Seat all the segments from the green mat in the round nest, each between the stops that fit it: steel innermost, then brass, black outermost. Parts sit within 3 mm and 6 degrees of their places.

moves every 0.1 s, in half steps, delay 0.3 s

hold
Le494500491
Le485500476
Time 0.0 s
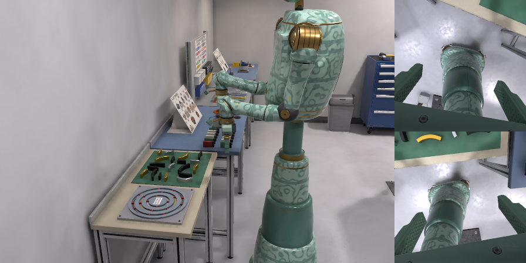C521 R530669741500600500507500600110e600628742 L530684668500600501507499600110e594628634

Le482498467
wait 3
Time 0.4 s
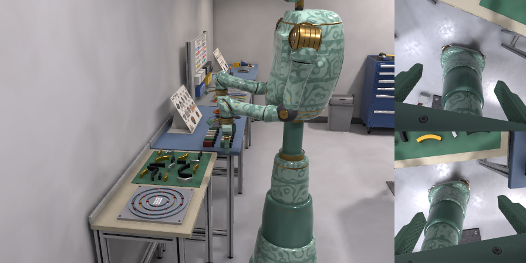C521 R530669741500600500507500600110e600628743 L530684668500600501507499600110e593628632

hold
B501501501
B504503503
B508505506
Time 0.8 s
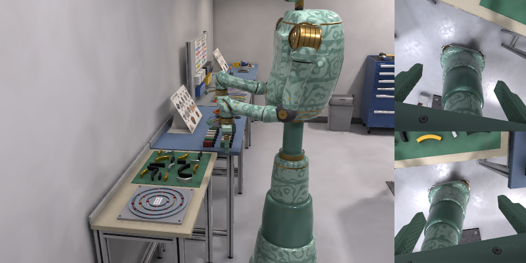C521 R530669741500600500507500600110e600628743 L530684668500600501507499600110e591628629

B511507508
L498500498 B514510511
B518512514
B521514516
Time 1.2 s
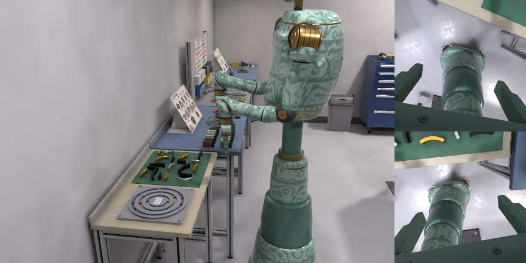C521 R526669738500600500505500600110e596628741 L527684665500600501506499600110e589628627

B524516518
B527518520
B529519522
B530521523
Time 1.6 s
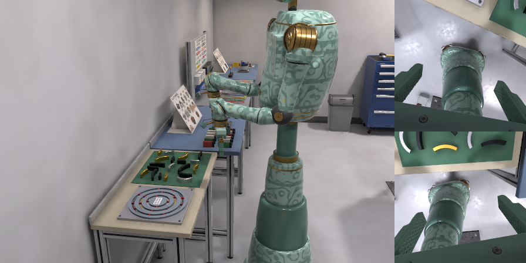C521 R517669730500600500501500600110e588628736 L521684658500600501502499600110e585628623

B531522524
B533522525
B533523525
B533523525
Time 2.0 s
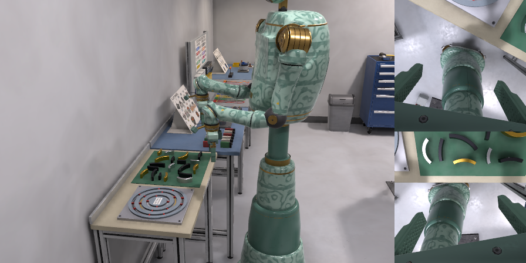C521 R501669716500600500495500600110e573628727 L510684644500600501495499600110e577628614

B533523525
R502498500 B533522525
B531521524
B530520522
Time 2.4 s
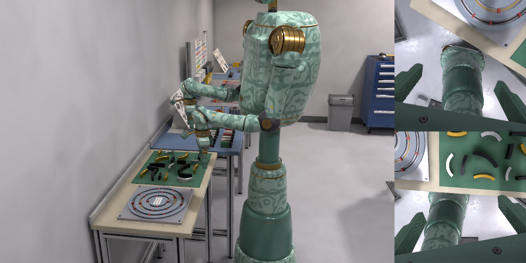C521 R485669699500600500488500599110e556628715 L499684627500600501488499599110e568628602

B528519521
B525517519
B523516517
B520514515
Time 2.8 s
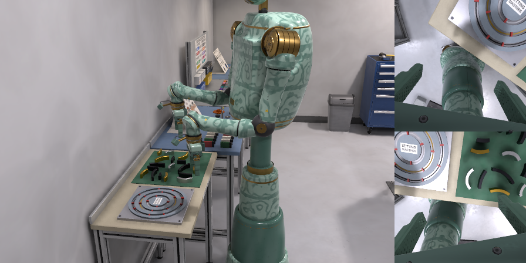C521 R471669682500600500481500598110e540628703 L490684611500600501481499598110e560628591

B517511513
B514509511
B510507508
B506504505
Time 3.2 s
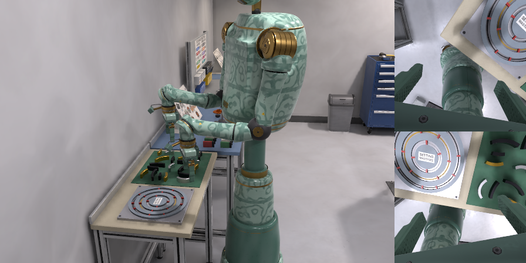C521 R461669669501600500476500597110e529628693 L484684599500600501477499597110e555628582

hold
hold
hold
Le496498483
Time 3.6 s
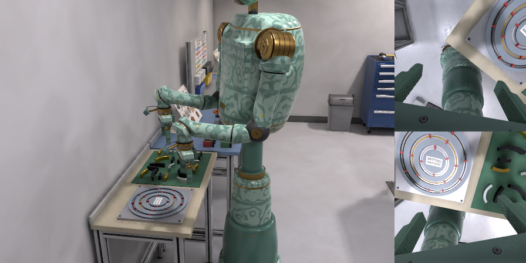C521 R458669663501600500474500597110e525628688 L482684595500600501475499597110e553628578

Le486494456
Le479490436
Le474484430
Le468480431
